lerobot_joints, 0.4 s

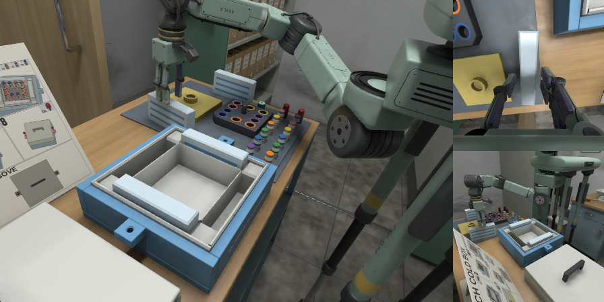R joints 52 105 -78 99 -72 99 -122, 720 -2 920, 0 0 -100, 14 99 0, 47. Torso joints 579. Base. Camera 281 576 1260, 31 -75 -58, -87 -47 13
{"j1.pos": 52.1, "j2.pos": 105.5, "j3.pos": -78.2, "j4.pos": 98.8, "j5.pos": -72.5, "j6.pos": 98.7, "j7.pos": -122.1, "grip.pos": 39, "t1.pos": 579.2, "forward.pos": 0.0, "left.pos": 0.0, "turn_left.pos": 0.0}

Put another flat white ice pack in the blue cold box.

{"j1.pos": 52.3, "j2.pos": 104.2, "j3.pos": -79.8, "j4.pos": 100.3, "j5.pos": -74.3, "j6.pos": 97.2, "j7.pos": -121.5, "grip.pos": 21, "t1.pos": 579.2, "forward.pos": 0.0, "left.pos": 0.0, "turn_left.pos": 0.0}
